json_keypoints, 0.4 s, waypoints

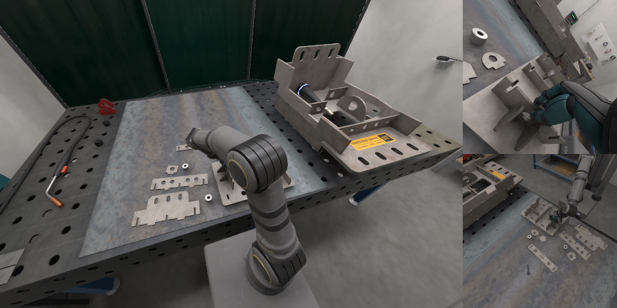R 436 21 82, -10 0 -100, -1 -100 0, 0, tips 13 33 104, 20 46 105, 3 47 105. Base. Camera 16 135 628, 65 -21 -73, -30 -95 0
{"arm": {"points": [447.3, 20.9, 201.8, 435.7, 31.6, 82.4, 435.6, 11.2, 82.4], "thumb": [13.1, 33.4, 104.3], "index": [20.4, 46.0, 105.2], "middle": [3.2, 46.7, 105.0]}, "base": [0.0, 0.0, 0.000]}

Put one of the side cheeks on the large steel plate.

{"arm": {"points": [447.1, 20.8, 214.8, 435.8, 31.4, 95.4, 435.9, 11.4, 95.3], "thumb": [15.7, 54.6, 94.0], "index": [16.9, 31.1, 98.8], "middle": [3.5, 39.4, 101.3]}}
